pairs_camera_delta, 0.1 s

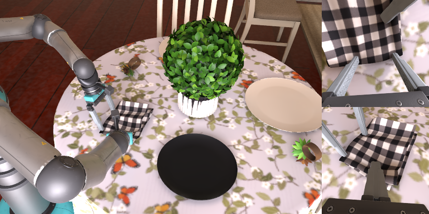R -136 94 1059, -4 -6 100, 100 -4 4, 0. L -202 46 1111, 23 77 60, -44 63 -64, 80. Camera 821, 0 -72 -69

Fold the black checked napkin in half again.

R: position x=+1 y=+1 z=+0 rotation rx=-0.2 ry=+0.0 rz=+0.1 | L: position x=-1 y=+0 z=+1 rotation rx=-0.1 ry=-0.5 rz=+0.3 grip=+1
